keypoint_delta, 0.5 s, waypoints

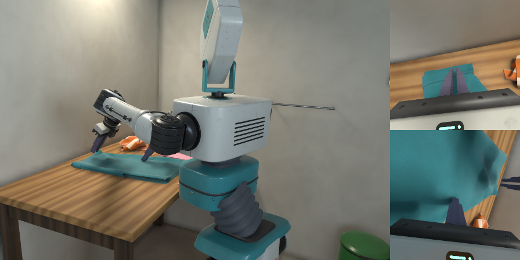R -227 470 1353, -54 82 21, -76 -58 30, 0. L -468 434 1362, -52 82 25, 43 -1 90, 10. Base. Camera 1290, 1 23 97, 100 -4 0

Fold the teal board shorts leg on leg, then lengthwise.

R500502500504504499497499501 L508465441532522489510513472 B500500500
